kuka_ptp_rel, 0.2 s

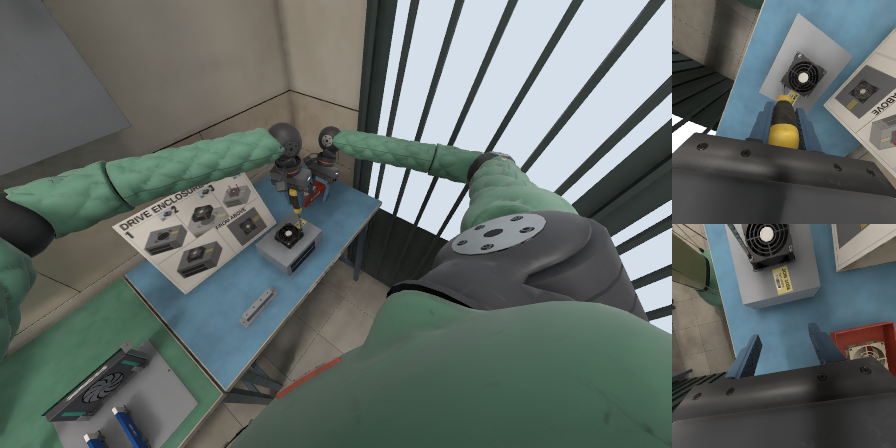R joints 38 64 -46 105 93 -83 -76, 680 -401 164, -11 41 -90, 96 28 1, 66. L joints 83 3 -93 98 83 -87 -141, 608 -271 257, -1 0 -100, 83 55 -1, 29. Torso joints 873. Base. Head -38 50. Camera 125 -56 767, 50 -39 -77, -62 -79 0

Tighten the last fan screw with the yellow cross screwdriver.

R: PTP_REL {A1 -0.03, A2 0.05, A3 0.01, A4 0.10, A5 0.00, A6 0.04, A7 0.05}
L: PTP_REL {A1 0.15, A2 0.27, A3 0.28, A4 0.39, A5 0.08, A6 -0.07, A7 0.31}
L: GRIP(0.0)
